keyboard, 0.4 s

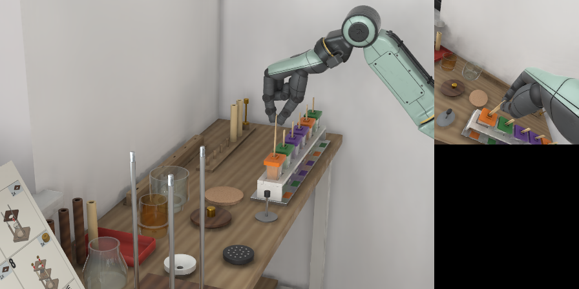R 136 492 1476, -16 99 5, -88 -17 44, 0, tips 19 49 148, 22 64 150, 8 54 76, -14 52 67. Base. Camera 681, 0 35 94, 100 -1 0

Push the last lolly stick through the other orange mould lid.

> f2
